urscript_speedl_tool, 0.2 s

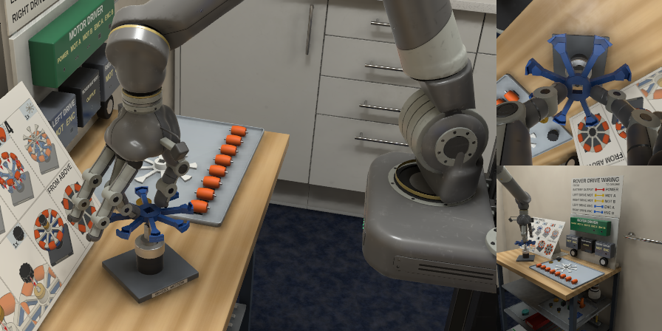R -128 692 1042, 2 100 2, -78 3 -62, 29, tips 0 -28 176, 30 112 166, 0 25 178, -30 112 166. Camera 1640, 3 51 86, 100 -5 0

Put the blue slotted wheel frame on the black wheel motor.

speedl(in_tool([0.003, 0.000, 0.025, 0.00, 0.00, 0.00]), a=5)
rq_move(231)
set_thumb([0.000, 0.000, 0.000])
set_index([0.000, 0.000, 0.000])
set_middle([0.000, 0.000, 0.000])
set_ring([0.000, 0.000, 0.000])
